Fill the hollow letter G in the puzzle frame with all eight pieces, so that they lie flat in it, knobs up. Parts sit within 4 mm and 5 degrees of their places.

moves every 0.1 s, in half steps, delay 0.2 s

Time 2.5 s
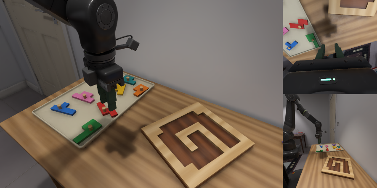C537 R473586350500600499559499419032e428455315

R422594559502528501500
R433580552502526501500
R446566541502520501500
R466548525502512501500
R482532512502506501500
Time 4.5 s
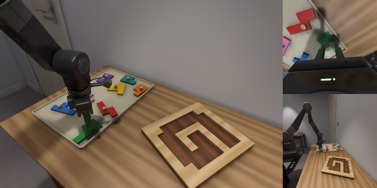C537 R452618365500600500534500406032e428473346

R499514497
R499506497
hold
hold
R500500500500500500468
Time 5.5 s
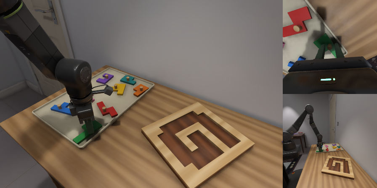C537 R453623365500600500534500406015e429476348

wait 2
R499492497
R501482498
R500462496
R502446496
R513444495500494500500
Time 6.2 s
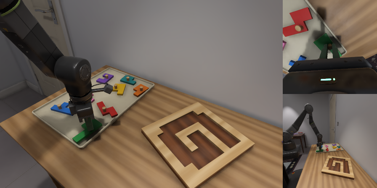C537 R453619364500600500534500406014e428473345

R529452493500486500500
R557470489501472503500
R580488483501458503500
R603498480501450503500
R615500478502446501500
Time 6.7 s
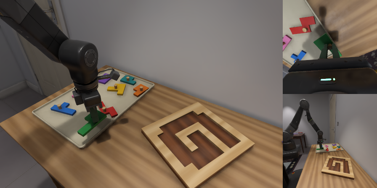C537 R462609362499600500549501413014e430467336

R621498479502444501500
R621496479500442500500
R620496476502442501500
R620496476502442501500
R618496477502444501500
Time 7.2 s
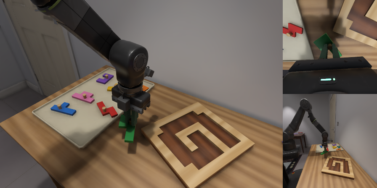C537 R498608356496600500589504454014e453474330

R608498480502446501500
R589504483502454501500
R568512487503464499500
R540520493503478499500
R517524496501490498500
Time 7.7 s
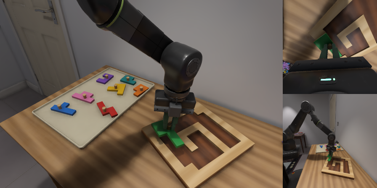C537 R525610351494600500600506498014e469484327

R504520500
R500514500500500500500
hold
R498500499
hold
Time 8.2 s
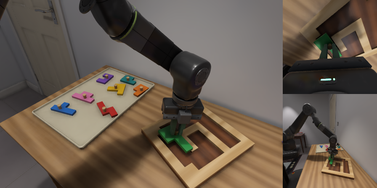C537 R528615351494600500600506503014e472488328

hold
hold
hold
R496498500
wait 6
R498506499
R497514497503498499500
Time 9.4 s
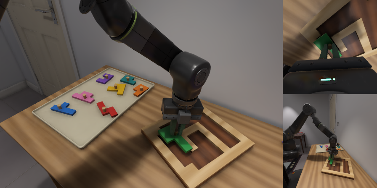C537 R528615351494600500600506503014e472488328

R497516497
R499510497500500500500
R502506501
R504502502
R502500501499500497500
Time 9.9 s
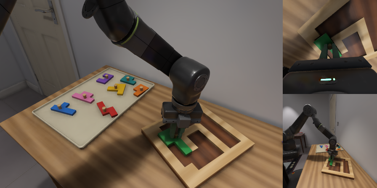C537 R528618351494600501600506503014e473490329

R499502502500500494500
R498504504501498492500
R496504505500498494500
R496506505500500494500
R496506500
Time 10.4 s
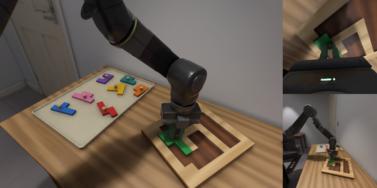C537 R528619351498600500600502504014e473490330

R496504498499500497500
hold
hold
R496502498500500500518
hold
hold
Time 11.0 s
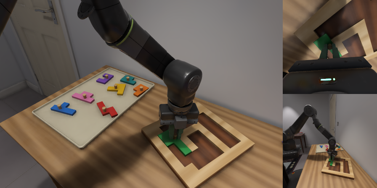C537 R528620352500600500600500503014e472490330

hold
hold
hold
R498490499
R498480499
R497468501
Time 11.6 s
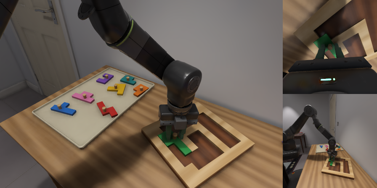C537 R527621351500600500600500503032e472490330

R495462502
R483468510
R464480520
R436490539
R415496554
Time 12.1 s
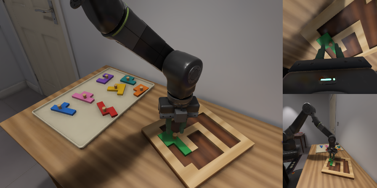C537 R525613353500600500600500503032e467484330

R402500563500498500500
R396500567
R394500569
R394498567
R394496567500498500500
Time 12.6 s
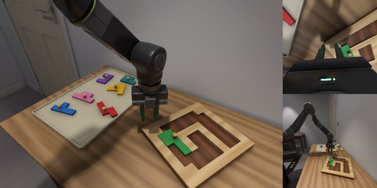C537 R501613369500600500600500504032e451480340

R394496567
R397498566501498503500
R399498566
R399498566
R396498567500498500500
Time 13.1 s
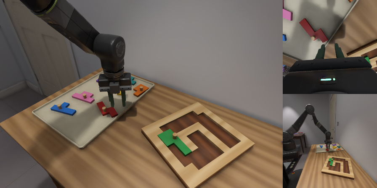C537 R472612388500600500600500505032e433478349

R396500567
R401502567
R411502558
R424500547
R451504530
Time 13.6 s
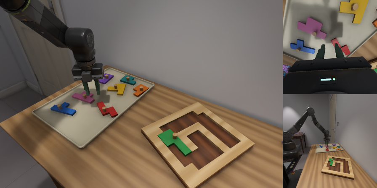C537 R444613407501600499600499506032e416481357

R477508514
R494506504
R501502498502498501500
hold
hold
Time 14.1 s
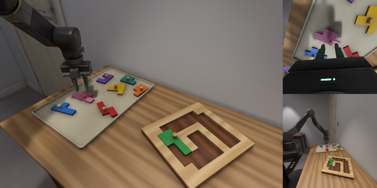C537 R435614413500600499600500506032e412483359

R501500498
hold
hold
hold
R502498496
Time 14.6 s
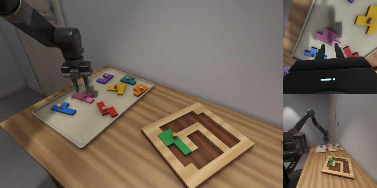C537 R435615413500600500600500507032e412483359

R503498497
hold
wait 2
R500510496
R500522496
R502530496
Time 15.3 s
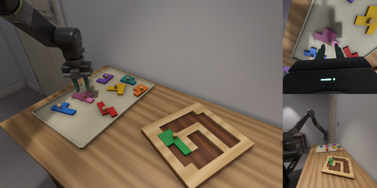C537 R435615413500600500600500507032e412484360

R501530498
R501524498
R499516497
hold
hold
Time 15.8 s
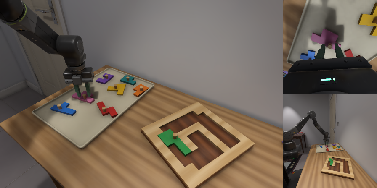C537 R435622412500600500600500507032e413488363

R501498498500500500468
hold
hold
hold
hold
hold
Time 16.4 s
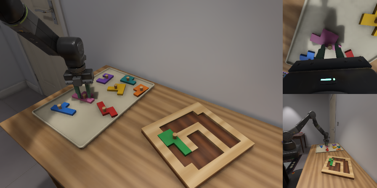C537 R435623412500600500600500507018e413488364

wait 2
R502490496
R502478496
R502460496
R504446495500502500500
R517444490500512500500
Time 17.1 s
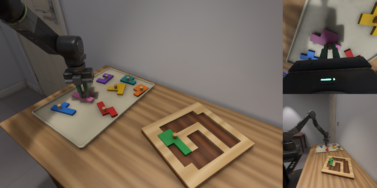C537 R435620412500600500600500507014e413485361

R535454482500524500500
R563474468501542503500
R588492454501558503500
R604500448501568503500
R609500446502572501500
